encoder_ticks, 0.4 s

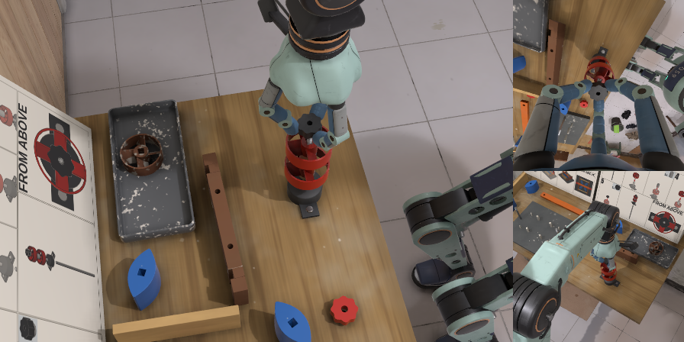R joints -4 7 100 -1 63 -165, 434 32 1023, 0 0 -100, -98 17 0, 23, tips 0 -19 146, 17 10 146, -16 10 146. Torso joints 206. Base. Camera 590 464 1684, -10 -50 -86, -97 22 -1
1998,2127,3180,2036,2770,168,23,0,-19,146,17,10,146,-16,10,146,206,0,0,2048

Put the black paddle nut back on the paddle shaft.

2001,2124,3187,2036,2766,167,8,0,-4,139,1,-2,136,1,-2,136,206,0,0,2048
